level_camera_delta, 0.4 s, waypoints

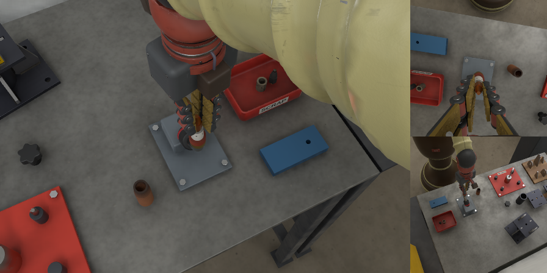R -19 542 290, -1 100 0, -79 -1 -61, 12. Camera 714, -1 90 44, 100 1 0

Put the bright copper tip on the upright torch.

R500500500500500500511
